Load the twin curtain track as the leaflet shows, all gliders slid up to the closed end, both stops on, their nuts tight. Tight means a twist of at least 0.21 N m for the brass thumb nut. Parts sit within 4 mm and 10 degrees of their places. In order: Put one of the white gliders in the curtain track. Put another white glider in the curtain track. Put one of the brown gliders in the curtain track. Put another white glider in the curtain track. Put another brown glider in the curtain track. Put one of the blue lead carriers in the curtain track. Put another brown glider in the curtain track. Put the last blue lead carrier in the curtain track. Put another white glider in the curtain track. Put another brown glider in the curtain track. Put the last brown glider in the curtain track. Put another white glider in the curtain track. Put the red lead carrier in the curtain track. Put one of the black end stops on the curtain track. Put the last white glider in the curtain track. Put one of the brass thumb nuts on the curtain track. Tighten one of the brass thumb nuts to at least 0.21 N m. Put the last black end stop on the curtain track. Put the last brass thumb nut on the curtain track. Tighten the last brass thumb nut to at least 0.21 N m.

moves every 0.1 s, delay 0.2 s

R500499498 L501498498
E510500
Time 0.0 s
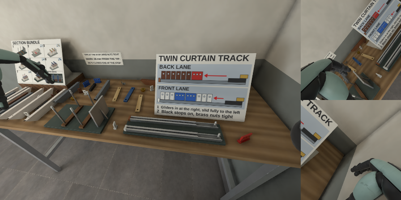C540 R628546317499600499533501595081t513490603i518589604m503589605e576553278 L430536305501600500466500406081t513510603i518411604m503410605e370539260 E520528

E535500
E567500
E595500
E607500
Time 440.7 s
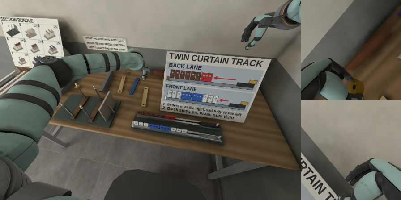C552 R585553354501598520510480598026t513520605i518558606m504559605e620528260 L489616384501600501475501403015t513481604i513443606m506462553e422552318 E512546

L503487451499507500500
L503489450498508500500
L503491451498508500500
L504491452499507500500
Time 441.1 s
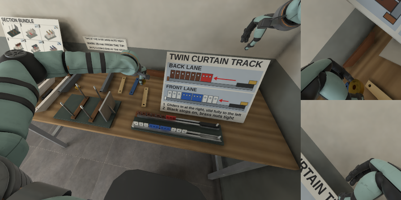C552 R585554355501598520510480598026t513520605i518558606m504559605e620529261 L489610367501600502468502405015t513481604i513443606m506462553e414547315 E512546

L506491453499507501500
L515492458499508501500
L525494464499509500500e515497508
L535497470499509500500
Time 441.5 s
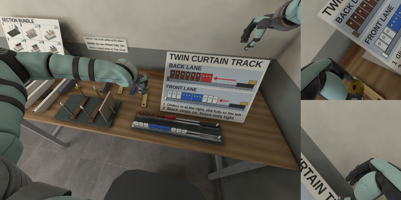C552 R585554355501598520510480598026t513520605i518558606m504559605e620529261 L491606346501600501457501410015t513481604i513443606m506462553e409544313 E512546

L541500475499509500500
L544498477500510500500
L544498476500510500500
L543498476500510499500
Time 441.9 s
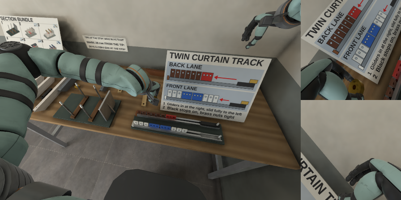C552 R585553354501598520510480598026t513520605i518558606m504559605e620528260 L507605331500600500444500417015t513481604i513444606m506462553e423544318 E512546

L543498477500510499500
L543498478500509499500
L543498480500509499500t502488497i501512497m500500499
L543500484500509499500e541503498
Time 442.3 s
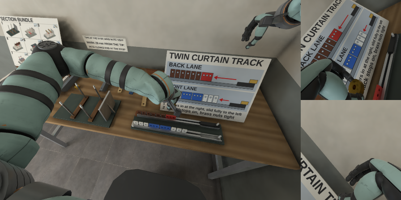C552 R585553354501598520510480598026t513520605i518558606m504559605e620528260 L527605321500600500432500427015t513481604i513444605m506462553e441546321 E512546

L543501489500507499500
L543502492500506499500
L542503494500506499500
L541502495500507499500
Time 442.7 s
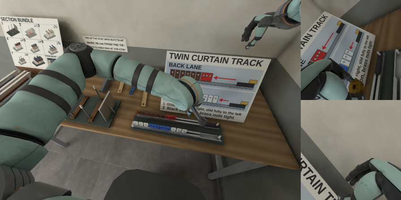C552 R585553354501598520510480598026t513520605i518558606m504559605e620528260 L546606315500600500424500435015t514480604i512443606m506462552e459548319 E512546

L540502496500506499500
L537504496501505499500
L532507497501505499500
L522510499
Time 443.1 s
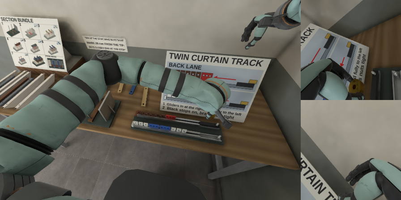C552 R585553354501598520510480598026t513520605i518558606m504559605e620528261 L563607313499600499419499442015t514480604i512443606m506462552e471550316 E512546

L511514500
L505516501t499489498
L504516500
L503513500
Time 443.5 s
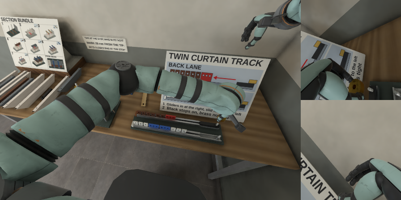C552 R584553354501598520510480598026t513520605i518558606m504559605e619528261 L573614312499600499416499445015t514480604i512443606m506462552e481557310 E512546

L502509500
L500504500
hold
hold
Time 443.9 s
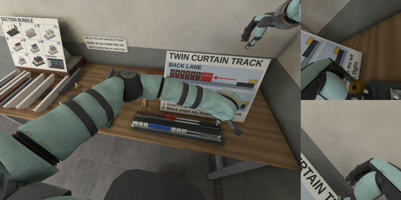C552 R584553354501598520510480598026t513520605i518558606m504559605e620528261 L575619313500600500416500445015t513481605i512444606m506462552e483560309 E512546

hold
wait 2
L499498500
hold
hold
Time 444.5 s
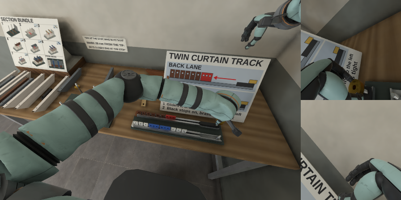C552 R584553354501598520510480598026t513520605i518558606m504559605e620528261 L575620313500600500416500445015t513481605i512444606m506462552e483560309 E512546

hold
L498499499
L499501499500501499500
L500503499
L499504499
L498503499
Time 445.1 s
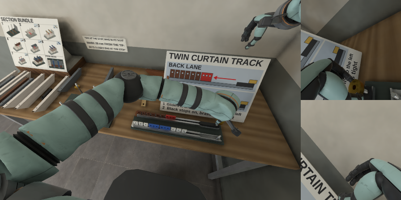C552 R584553354501598520510480598026t513520605i518558606m504559605e620528261 L576620313501600500416501446015t513481605i512444606m506462552e483561309 E512546

L499502499
L499501499
L499501499
hold
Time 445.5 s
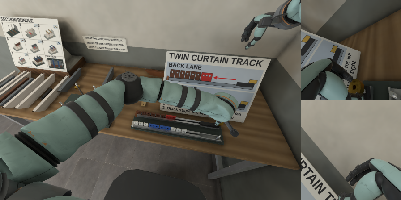C552 R584553354501598520510480598026t513520605i518558606m504559605e620528261 L576622313501600500416501446015t513481605i512444606m506462552e483562308 E512546

L498500499
L498501499
hold
L499500499
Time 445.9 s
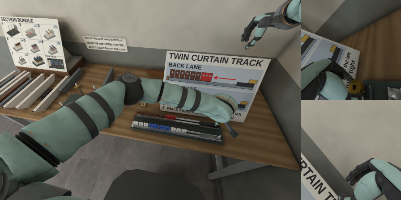C552 R584553354501598520510480598026t513520605i518558606m504559605e620528261 L576624313501600500416501446015t513480605i512443606m506462552e483563308 E512546

L499500499
L498500499
L498501499t499490497i502511497
hold
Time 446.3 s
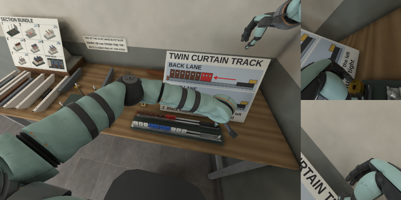C552 R584553354501598520510480598026t513520605i518558606m504559605e620528261 L576624313501600500416501446015t513481605i512444606m506462552e483563308 E512546

hold
L498499499t501489498i502512497
Lt501488498
hold
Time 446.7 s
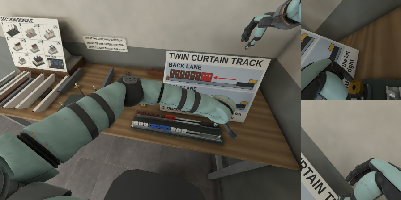C552 R584553354501598520510480598026t513520605i518558606m504559605e620528261 L576625313501600500416501446015t512480604i513443606m506462552e483564308 E512546

hold
Li501513496
hold
hold
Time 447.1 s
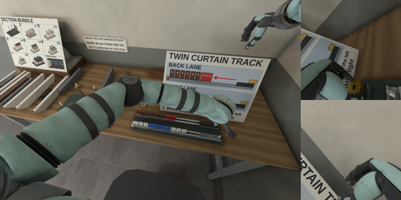C552 R584553354501598520510480598026t513520605i518558606m504559605e620528261 L575625313501600500416501446015t512480604i513443606m506462552e483564308 E512546

L499498499
L499499499499500500500
L499499498499499501500
L499500498
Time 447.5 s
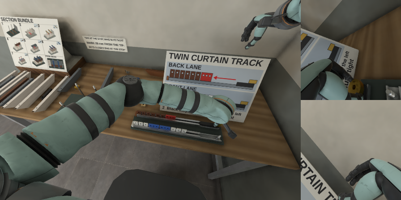C552 R584553354501598520510480598026t513520605i518558606m504559605e620528261 L576625313501600500416501446015t512480605i512443605m506462552e483564308 E512546

L499498499500500499500
hold
hold
hold
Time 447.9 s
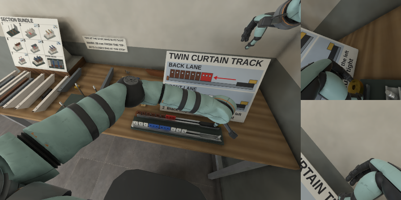C552 R584553354501598520510480598026t513520605i518558606m504559605e620528261 L576626313501600499416500445015t512480605i512443605m506462552e483564308 E512546

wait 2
Lt501493499i501506499m500500501
L499498499500500501500t500503500i500497500m500500502
Lt500505500i500495500
Lm500500502
Lm500500502
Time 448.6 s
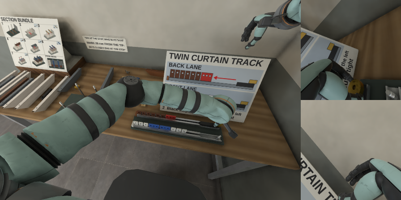C552 R585553354501598520510480598026t513520605i518558606m504559605e620528261 L576626313500600498416499445017t512482605i512441606m506462554e483564307 E512546

L498498499
Lm500500502
Lt500496500i500504500
Lt501491499i501509499
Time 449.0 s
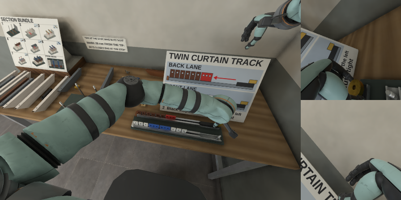C552 R584553354501598520510480598026t513520605i518558606m504559605e620528261 L576626313500600498416499445022t512485605i512438605m506462556e483564307 E512546

Lt501487498i502513498
Lt498489498i502512498
Lm500500501
Lt497489498i503511497
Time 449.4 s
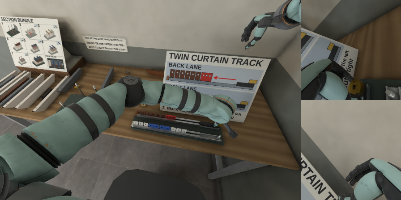C552 R584553354501598520510480598026t513520605i518558606m504559605e620528261 L576626313500600498416499445015t512480604i513443605m506462557e483564307 E512546

Lt497489498i504511497
Lt496488498i505512497
Lt496487498i504513497
Lt497486499i503513497
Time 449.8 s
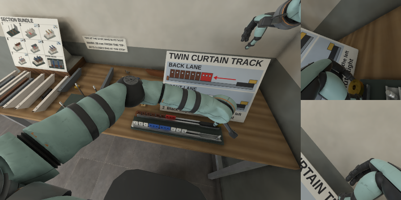C552 R584553354501598520510480598026t513520605i518558606m504559605e620528261 L576626313500600498416499445014t508479604i517443606m506462558e483564307 E512546

Lt498486499i501514497
Lt500486499i500513497
Lt496497500i503504500
Lt496500500i504501500
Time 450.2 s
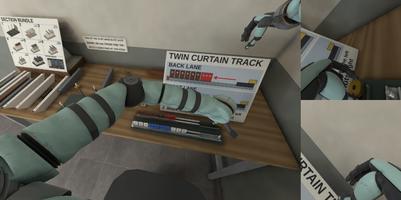C552 R584553354501598520510480598026t513520605i518558606m504559605e620528261 L576626313500600498416499445009t501476605i524447606m506462558e483564307 E512546

Lt495501499i503499499
Lt499503499i500497499
Lt505507500i494493500
Lt513509500i489492500
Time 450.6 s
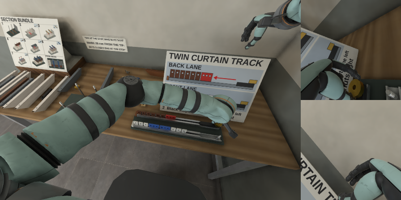C552 R584553354501598520510480598026t513520605i518558606m504559605e620528261 L576626313500600498416499445008t495476604i528447605m506462558e483564307 E512546

Lt515507500i486494500
Lt511502500i489499500
Lt506495499i495505499
Lt503490499i499511499
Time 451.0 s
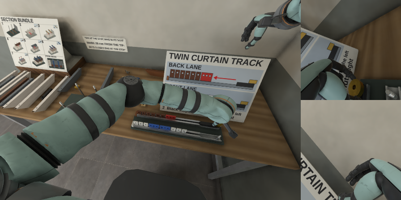C552 R585553354501598520510480598026t513520605i518558606m504559605e620528261 L576626313500600498416499445020t510483605i514439605m506462558e483564307 E512546

Lt502488498i501512498
Lt499490498i502511498
Lt498490498i503511497
Lt497489498i504511497
Lt496488498i504512497
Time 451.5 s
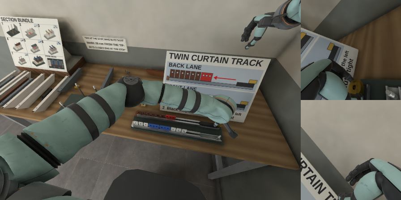C552 R584553354501598520510480598026t513520605i518558606m504559605e620528261 L576626313500600498416499445015t511480604i513442606m506462558e483564307 E512546

Lt496487498i504512497
Lt497487499i504513497
Lt498486499i503514497
hold
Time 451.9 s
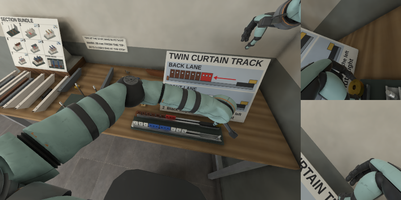C552 R584553354501598520510480598026t513520605i518558606m504559605e620528261 L576626313500600498416499445013t506479604i518443606m506462558e483564307 E512546

Lt501487499i498513497
Lt496499500i502502500
Lt495501500i504499500
Lt497503500i503498500
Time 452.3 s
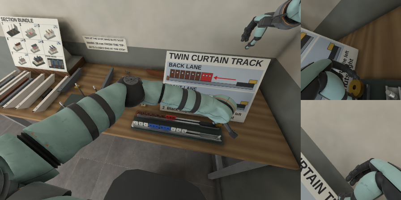C552 R585553354501598520510480598026t513520605i518558606m504559605e620528261 L576626313500600498416499445007t499475605i526448606m506462558e483564307 E512546

Lt503506500i498495499
Lt510508500i491492499
Lt515508500i486493500
Lt513504499i487496500
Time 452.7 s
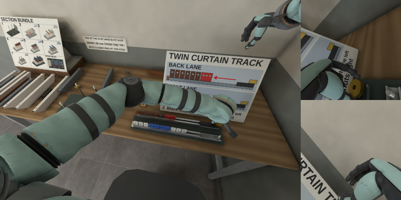C552 R584553354501598520510480598026t513520605i518558606m504559605e620528261 L576626313500600498416499445012t497478605i527445605m506462558e483564307 E512546

Lt508498499i492503500
Lt503492499i497509499
Lt501488498i500512498
Lt499489499i502512498
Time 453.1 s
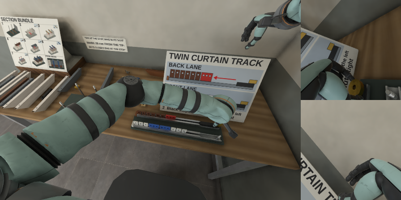C552 R584553354501598520510480598026t513520605i518558606m504559605e620528261 L576626313500600498416499445018t512482604i513441605m506462558e483564307 E512546

Lt498490498
Li503511497
Lt497489498i504512497
Lt496488498i505512497
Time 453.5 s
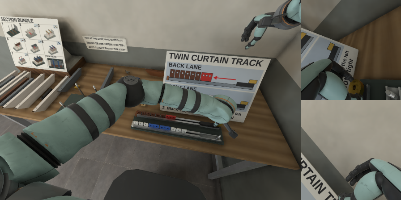C552 R584553354501598520510480598026t513520605i518558606m504559605e620528261 L576626313500600498416499445015t511480605i513442606m506462558e483564307 E512546

Lt496487498i505513497
Lt497486499i503514497
Lt498486499i501514497
Lt500486499
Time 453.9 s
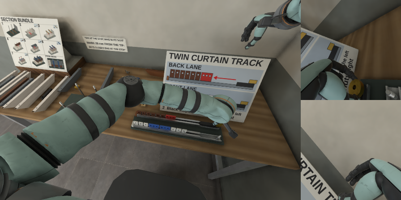C552 R584553354501598520510480598026t513520605i518558606m504559605e620528261 L576626313500600498416499445012t504478604i521444606m506462558e483564307 E512546

Lt496497500i502503500
Lt496500500i504500500
Lt496502499i503499499
Lt500504500i500497499
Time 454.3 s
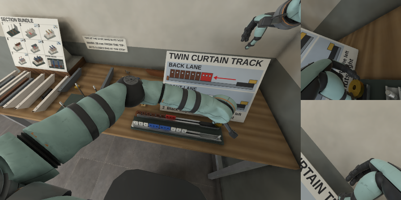C552 R585553354501598520510480598026t513520605i518558606m504559605e620528261 L576626313500600498416499445007t497475605i527447606m506462558e483564307 E512546

Lt507508500i494493499
Lt514508500i488492500
Lt515507500i486494500
Lt510501500i490500500
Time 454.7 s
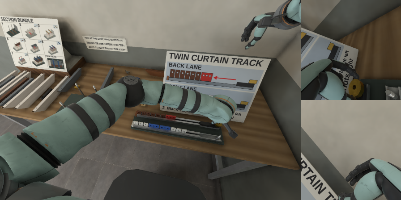C552 R584553354501598520510480598026t513520605i518558606m504559605e620528261 L576626313500600498416499445014t500480605i525443605m506462558e483564307 E512546

Lt505494499i496507499
Lt502488498i499512498
Lt499488498i501512498
Li502511498
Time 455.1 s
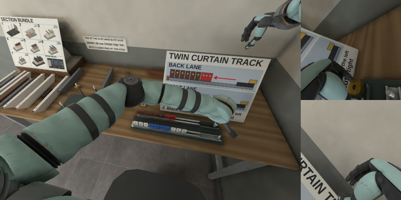C552 R585553354501598520510480598026t513520605i518558606m504559605e620528261 L576626313500600498416499445016t512481604i513442605m506462558e483564307 E512546

Lt498490498i503511498
Lt497489498i504511497
Lt496488498i504512497
Lt496487498i505513497
Lt497486498i504513497
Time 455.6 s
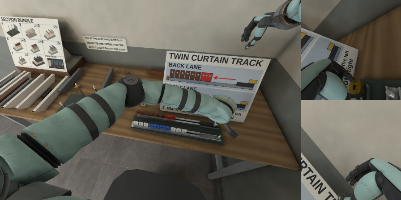C552 R584553354501598520510480598026t513520605i518558606m504559605e620528261 L576626313500600498416499445014t509480605i516443606m506462558e483564307 E512546

Lt498486499i503514497
Lt500486499
Lt496496500i502504500
L499499499t496499500i503501500
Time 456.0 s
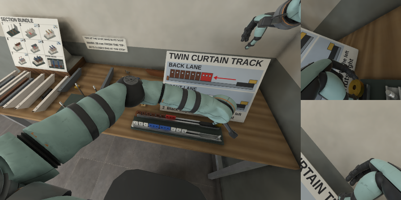C552 R584553354501598520510480598026t513520605i518558606m504559605e620528261 L576626313500600498416499445010t502477605i524446606m506462558e483564307 E512546

Lt495501500i503499500
Lt498503500i501498500
Lt504506500i496494500
Lt511508500i489492499
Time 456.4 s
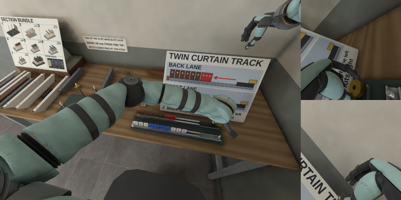C552 R585553354501598520510480598026t513520605i518558606m504559605e620528261 L576626313500600498416499445008t495476604i529447606m506462558e483564307 E512546

Lt515508500i486493500
Lt512504500i488497500
Lt508497499i494504499
Lt503490498i498510498
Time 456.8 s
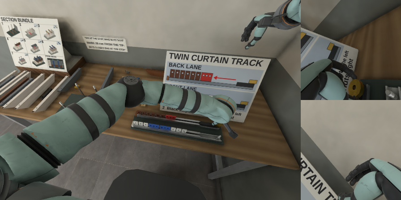C552 R584553354501598520510480598026t513520605i518558606m504559605e620528261 L576626313500600498416499445020t507483605i517439606m506462558e483564307 E512546

Lt502487498i501513498
Lt499489498
Lt498490498i502511498
Lt497489498i503511497
Lt496488498i504512497
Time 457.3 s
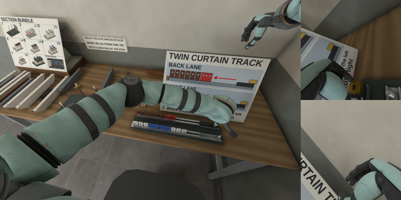C552 R584553354501598520510480598026t513520605i518558606m504559605e620528261 L576626313500600498416499445015t511480604i513443606m506462558e483564307 E512546

Lt496487498i505512497
Lt496486498i505513497
Lt497486499i504513497
Lt499486499i502514497
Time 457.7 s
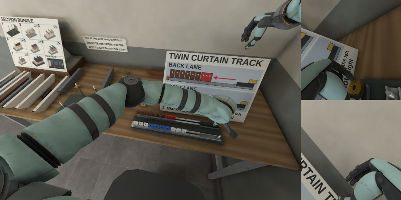C552 R584553354501598520510480598026t513520605i518558606m504559605e620528261 L576626313500600498416499445013t506479605i518444606m506462558e483564307 E512546

Lt500486499
Lt496498500i502502500
Lt495501500i503499500
Li503498500
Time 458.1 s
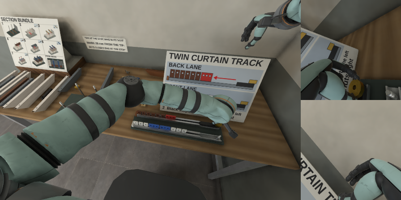C552 R584553354501598520510480598026t513520605i518558606m504559605e620528261 L576626313500600498416499445007t499475605i526448606m506462558e483564307 E512546

Lt502505500i499496500
Lt508508500i492493499
Lt514508500i486493500
Lt514506500i487495500
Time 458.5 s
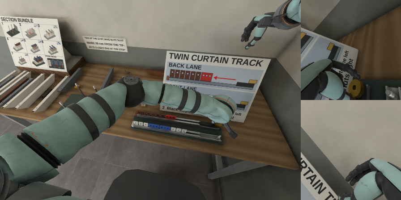C552 R584553354501598520510480598026t513520605i518558606m504559605e620528261 L576626313500600498416499445011t497477605i527445606m506462558e483564307 E512546

Lt510500500i492501500
Lt505493499i497508499
Lt502488498i500512498
Lt498488498i501512498
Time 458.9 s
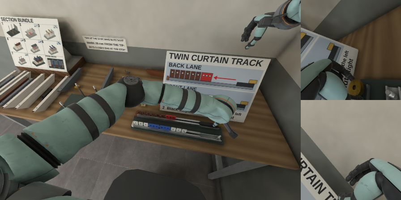C552 R585553354501598520510480598026t513520605i518558606m504559605e620528261 L576626313500600498416499445019t512483605i513440606m506462558e483564307 E512546

hold
Lt498489498i503511497
Lt497489498i504511497
Lt496488498i505512497
Lt496487498i505513497
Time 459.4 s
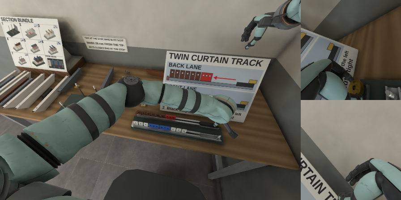C552 R584553354501598520510480598026t513520605i518558606m504559605e620528261 L576626313500600498416499445015t510480605i514443606m506462558e483564307 E512546

Lt496486498
Lt498485499i502514497
Lt500486499
Lt496496500i503504500
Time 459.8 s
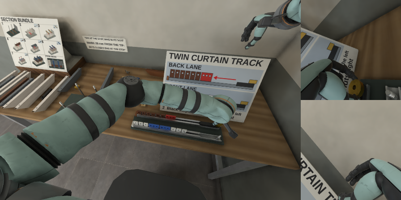C552 R584553354501598520510480598026t513520605i518558606m504559605e620528261 L576626313500600498416499445012t503478605i522445606m506462558e483564307 E512546

Lt496499500i504500500
Lt495501499i503499499
Lt499503500i501497499
Lt506507500i495494500
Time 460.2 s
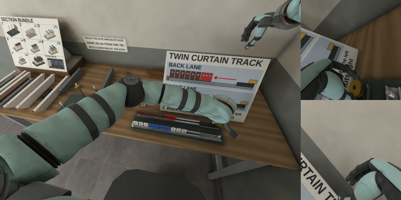C552 R585553354501598520510480598026t513520605i518558606m504559605e620528261 L576626313500600498416499445007t497475605i527448606m506462558e483564307 E512546

Lt512508500i488492500
Lt515507500i485494500
Lt511503500i489498500
Lt506496499i495505499
